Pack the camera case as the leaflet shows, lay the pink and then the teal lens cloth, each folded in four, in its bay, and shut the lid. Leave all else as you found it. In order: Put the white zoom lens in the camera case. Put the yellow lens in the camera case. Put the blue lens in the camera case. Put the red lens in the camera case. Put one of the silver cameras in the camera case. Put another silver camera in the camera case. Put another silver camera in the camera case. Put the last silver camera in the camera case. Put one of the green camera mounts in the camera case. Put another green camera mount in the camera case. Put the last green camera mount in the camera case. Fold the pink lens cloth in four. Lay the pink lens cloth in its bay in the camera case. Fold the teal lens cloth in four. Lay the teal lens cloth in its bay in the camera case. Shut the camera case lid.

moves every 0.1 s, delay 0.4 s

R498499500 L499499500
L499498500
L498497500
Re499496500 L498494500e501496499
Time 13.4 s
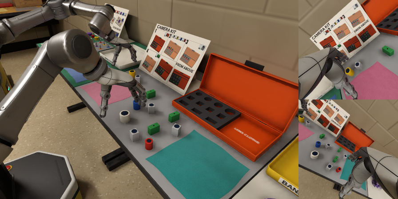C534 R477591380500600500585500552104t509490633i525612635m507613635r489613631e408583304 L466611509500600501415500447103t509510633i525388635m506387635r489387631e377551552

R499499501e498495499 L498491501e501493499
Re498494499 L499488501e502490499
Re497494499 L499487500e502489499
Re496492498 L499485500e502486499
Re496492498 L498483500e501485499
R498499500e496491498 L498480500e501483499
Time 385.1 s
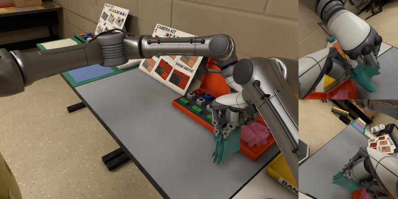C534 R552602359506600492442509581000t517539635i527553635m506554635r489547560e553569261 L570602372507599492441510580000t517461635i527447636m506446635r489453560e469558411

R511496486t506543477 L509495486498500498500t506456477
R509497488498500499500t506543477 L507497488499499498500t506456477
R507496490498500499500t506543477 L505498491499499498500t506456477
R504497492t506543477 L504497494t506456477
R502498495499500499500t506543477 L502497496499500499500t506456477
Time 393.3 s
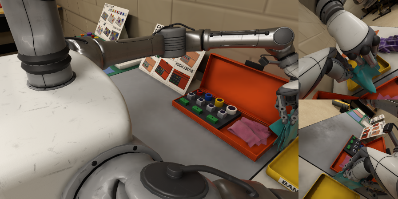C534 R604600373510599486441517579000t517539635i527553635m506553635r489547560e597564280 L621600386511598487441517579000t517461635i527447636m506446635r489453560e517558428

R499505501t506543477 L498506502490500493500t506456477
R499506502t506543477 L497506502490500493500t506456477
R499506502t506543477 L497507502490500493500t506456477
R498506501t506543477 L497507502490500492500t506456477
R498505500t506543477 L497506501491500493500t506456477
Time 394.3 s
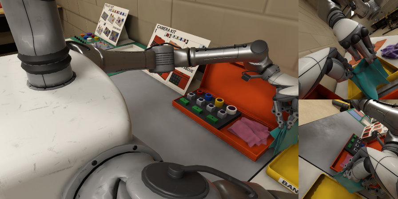C534 R604606374510598486441517579000t517539635i527553635m506553635r489547560e596567280 L621606387531586460448551569000t517461635i527447636m506446635r489453560e509578435

Rt506543477 Lt506456477
R499499500t506543477 Lt506456477
Rt506543477 Lt506456477
Rt506543477 Lt506456477
Rt506543477 Lt506456477
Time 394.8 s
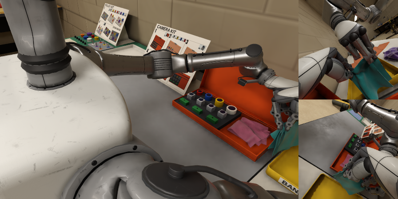C534 R603607374510598486441517579000t517539635i527553635m506553635r489547560e596568281 L621607387535582454451558565000t517461635i527447636m506446635r489453560e507583434

Rt506543477 Lt506456477
Rt506543477 Lt506456477
Rt506543477 Lt506456477
Rt506543477 Lt506456477
Rt506543477 Lt506456477
Rt506543477 Lt506456477
Rt506543477 Lt506456477
Rt506543477 Lt506456477
Rt506543477 Lt506456477
Rt506543477 Lt506456477
Rt506543477 Lt506456477
Rt506543477 Lt506456477
Rt506543477 Lt506456477
Rt506543477 Lt506456477
Rt506543477 Lt506456477
Rt506543477 Lt506456477
Rt506543477 Lt506456477
Rt506543477 Lt506456477
Rt506543477 Lt506456477
Rt506543477 Lt506456477
Rt506543477 Lt506456477
Rt506543477 Lt506456477
Rt506543477 Lt506456477
Rt506543477 Lt506456477
Rt506543477 Lt506456477
Rt506543477 Lt506456477
Rt506543477 Lt506456477
Rt506543477 Lt506456477
Rt506543477 Lt506456477
R499500499t506543477 L499499498t506456477
R500500498501501500500t506543477 L501500496t506456477
R501501497t506543477 L502501495t506456477
R501501497500501500500t506543477 L502501495500501499500t506456477
R501501497500502500500t506543477 L502500495t506456477
R501501497t506543477 L502500495t506456477
R500501497500501499500t506543477 L502501494t506456477e507496493
R500502498500501499500t506543477 L501502494t506456477
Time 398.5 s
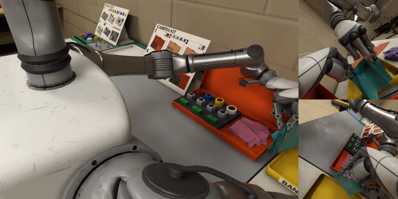C534 R604608374510599487442516580000t517539635i527553635m506553635r489547560e596569279 L622608385535582454451558565000t517461635i527447636m506446635r489453560e509583432

R500504498t506543477 L500503496t506456477
R500505499t506543477 L499506498t506456477
R499506499t506543477 L499507500t506456477
R499507499t506543477 L498507500t506456477
R499507499t506543477 L498508500t506456477
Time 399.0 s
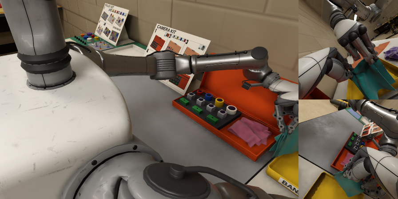C534 R605609372510599486444517581000t517539635i527553635m506553635r489547560e596569278 L624609383535581454451558565000t517461635i527447636m506446635r489453560e510582431

R498506501t506543477 L496507502t506456477
R495504505499500499500t506543477 L493505507t506456477
R493503509t506543477 L491502512t506456477
R491502511498499499500t506543477 L490500515t506456477
R491503511498498499500t506543477 L489500515t506456477
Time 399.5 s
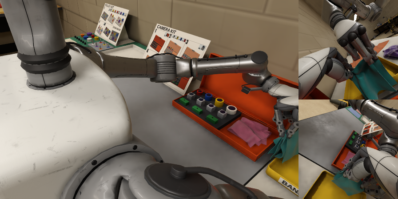C534 R605613372510599487444517581000t517539635i527553635m506553635r489547560e596571277 L624613382535581454451558565000t517461635i527447636m506446635r489453560e511584429

R491503511498499498500t506543477 L489502514500500501500t506456477
R490504511499499498500t506543477 L489503514501500501500t506456477
R489504513498499498500t506543477 L488503514502500501500t506456477
R488504514498499498500t506543477 L487504515502500502500t506456477
R487503515498499498500t506543477 L487504516502500502500t506456477e494496509
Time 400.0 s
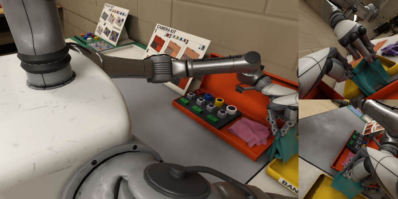C534 R603615376511598484443519580000t517539635i527553635m506553635r489547560e596572282 L621615388535581454451558565000t517461635i527447636m506446635r489453560e507586433

R488504514498499498500t506543477 L487505515503500502500t506456477
R489506514t506543477 L488504516504500502500t506456477
R490506514t506543477 L489505515504501503500t506456477
R490506514t506543477 L491505514504501503500t506456477
R490506514t506543477 L491506513504500503500t506456477
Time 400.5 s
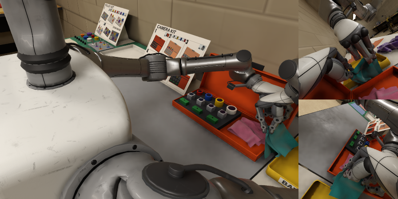C534 R598617383514597481443524578000t517539635i527553635m506553635r489547560e595573289 L615618396533584456450555567000t517461635i527447636m506446635r489453560e502587438

R490507513t506543477 L491507512504500503500t506456477
R490507512t506543477 L491508511504500503500t506456477
R490507511t506543477 L491507510505500503500t506456477
R491507511t506543477 L491507510505500503500t506456477
R491507511t506543477 L492506510505500503500t506456477
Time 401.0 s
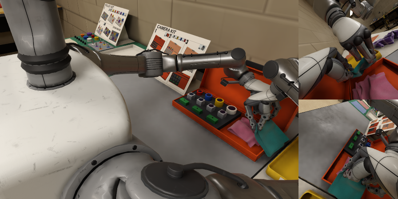C534 R593621390515597480442525578000t517539635i527553635m506553635r489547560e593575297 L610621404529588462448548571000t517461635i527447636m506446635r489453560e498585442

R492507510t506543477 L492506509505500504500t506456477
R491507509t506543477e496502510 L493506508504500504500t506456477
R492507507t506543477 L494506508504500503500t506456477
R493506507t506543477 L494506508504500503500t506456477
R493507507t506543477 L494506507504500503500t506456477
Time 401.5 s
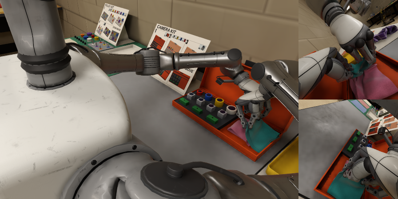C534 R588625397515597480442526578000t517539635i527553635m506553635r489547560e591577303 L606626411524592469445539574000t517461635i527447636m506446635r489453560e496584445

R495507506t506543477 L494506506504500502500t506456477
R496506505t506543477 L495505505504500502500t506456477
R496505504t506543477 L496504504504500502500t506456477
R496504503t506543477 L496503502503500502500t506456477e504495499
R497504502t506543477 L497503502502500502500t506456477
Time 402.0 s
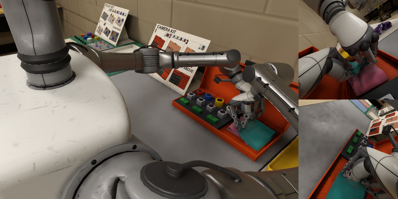C534 R584630402515597480442525578000t517539635i527553635m506553635r489547560e588579308 L602630416517596476443529577000t517461635i527447636m506446635r489453560e495582446

R497503502t506543477 L497503502502500501500t506456477
R497503502t506543477 L497503502502500501500t506456477
R497503502t506543477 L497503502502500501500t506456477
R497503502t506543477 L498502502502500501500t506456477
R497502502t506543477 L498502501t506456477
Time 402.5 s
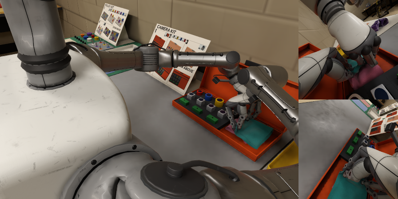C534 R583633404515597480442525578000t517539635i527553635m506553635r489547560e587580310 L600633418514597481442524578000t517461635i527447635m506446635r489453560e495581447

R498501500t506543477 L499500500501500501500t506456477
Rt506543477 Lt506456477
Rt506543477 L499499499t506456477
Rt506543477 Lt506456477
Rt506543477 Lt506456477
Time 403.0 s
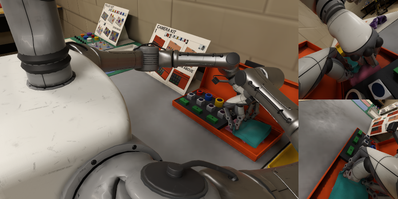C534 R582635406515597480442525578000t517539635i527553635m506553635r489547560e587582311 L600635419513598484442520579000t517461635i527447636m506446635r489453560e495581447

Rt506543477 Lt506456477
Rt506543477 Lt506456477
Rt506543477 Lt506456477
Rt506543477 L500499498t506456477
Rt506543477 Lt506456477
Rt506543477 Lt506456477
Rt506543477 Lt506456477
Rt506543477 Lt506456477
